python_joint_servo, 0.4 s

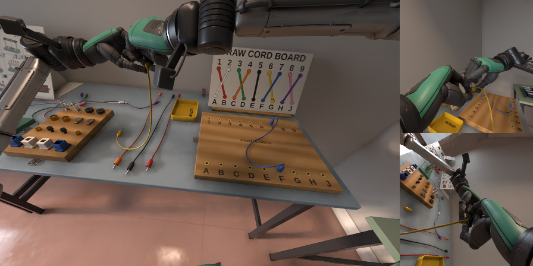R joints -38 141 72 112 55 -31 39, 596 35 1045, 64 15 -75, 37 80 47, 2, tips 18 33 106, 18 56 109, 6 44 65, -10 41 57, -21 41 53. L joints 79 26 -30 70 127 -74 -25, 597 40 1051, -36 -81 -47, -46 59 -66, 1, tips 15 -35 125, 16 -57 126, 6 -45 63, -10 -43 56, -22 -41 51. Torso joints 128. Base. Camera 215 -18 1164, 71 -18 -69, -19 -98 6
right.servo_j([-0.655, 2.469, 1.250, 1.962, 0.962, -0.544, 0.683])
right.gripper.move(0.002)
right.move_thumb(0.018, 0.033, 0.106)
right.move_index(0.018, 0.056, 0.109)
right.move_middle(0.006, 0.044, 0.065)
right.move_ring(-0.010, 0.041, 0.057)
right.move_little(-0.021, 0.041, 0.053)
left.servo_j([1.375, 0.448, -0.530, 1.225, 2.222, -1.284, -0.428])
left.gripper.move(0.001)
left.move_thumb(0.015, -0.035, 0.125)
left.move_index(0.016, -0.057, 0.126)
left.move_middle(0.006, -0.045, 0.063)
left.move_ring(-0.010, -0.043, 0.056)
left.move_little(-0.022, -0.041, 0.051)
torso.move(0.128)
base.move(0.000, 0.000, 0.000)

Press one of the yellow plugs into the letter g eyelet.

right.servo_j([-0.657, 2.470, 1.251, 1.962, 0.959, -0.544, 0.685])
right.gripper.move(0.000)
right.move_thumb(0.018, 0.038, 0.102)
right.move_index(0.020, 0.045, 0.102)
right.move_middle(0.006, 0.045, 0.063)
right.move_ring(-0.011, 0.042, 0.056)
right.move_little(-0.021, 0.042, 0.051)
left.gripper.move(0.005)
left.move_thumb(0.016, -0.032, 0.125)
left.move_index(0.016, -0.061, 0.126)
left.move_little(-0.021, -0.041, 0.051)
